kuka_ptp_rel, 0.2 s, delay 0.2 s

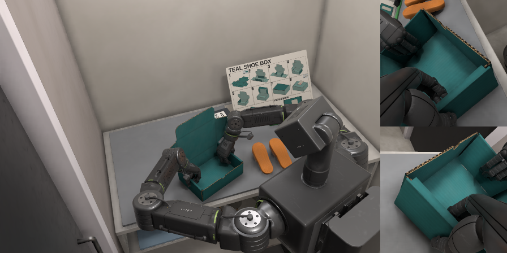R joints 76 31 -89 83 96 -66 -51, 523 -88 39, 5 -24 -97, -13 96 -24, 4, tips 14 31 104, 20 48 105, 3 47 102, -11 45 102, -23 47 91. L joints 84 41 -100 92 101 -57 -41, 510 127 56, 0 22 -97, -5 97 22, 17, tips 13 -28 104, 18 -58 105, 4 -59 104, -10 -57 101, -23 -54 92. Torso joints 729. Base. Camera -301 578 1203, 64 -38 -67, -57 -81 -9

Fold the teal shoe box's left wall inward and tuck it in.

R: PTP_REL {A1 0.00, A2 -0.06, A3 0.00, A4 -0.10, A5 0.02, A6 -0.03, A7 -0.04}
R: GRIP(0.0)
L: PTP_REL {A1 0.61, A2 -1.31, A3 -0.81, A4 -0.68, A5 -1.05, A6 -1.69, A7 1.56}
L: GRIP(0.0)
